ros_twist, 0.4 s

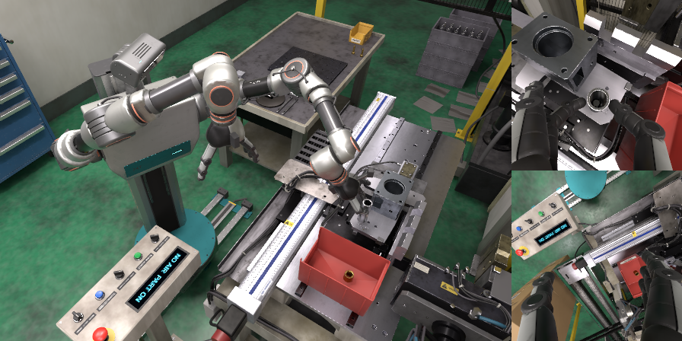R 544 70 465, 0 0 -100, 0 100 0, 126, tips 0 -75 145, 23 74 147, 0 74 147, -23 74 147. L 715 470 200, 41 50 -77, 77 -64 0, 33, tips 0 27 145, 23 -84 143, 0 -24 147, -23 -78 144. Base. Camera 1137 -232 1140, -57 38 -73, 55 84 0

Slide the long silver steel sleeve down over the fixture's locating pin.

right_twist: {linear: {x: 0.000, y: 0.000, z: 0.000}, angular: {x: 0.00, y: 0.00, z: 0.00}}
right_gripper: {position: 0.126}
right_thumb: {thumb_x: 0.000, thumb_y: 0.000, thumb_z: 0.000}
right_index: {index_x: 0.000, index_y: 0.000, index_z: 0.000}
right_middle: {middle_x: 0.000, middle_y: 0.000, middle_z: 0.000}
right_ring: {ring_x: 0.000, ring_y: 0.000, ring_z: 0.000}
left_twist: {linear: {x: -0.049, y: -0.058, z: 0.109}, angular: {x: 0.00, y: 0.00, z: 0.00}}
left_gripper: {position: 0.068}
left_thumb: {thumb_x: 0.000, thumb_y: 0.032, thumb_z: 0.000}
left_index: {index_x: 0.000, index_y: -0.027, index_z: -0.021}
left_middle: {middle_x: 0.000, middle_y: -0.032, middle_z: 0.000}
left_ring: {ring_x: 0.000, ring_y: -0.032, ring_z: -0.020}
cmd_vel: {linear: {x: 0.000, y: 0.000}, angular: {z: 0.000}}
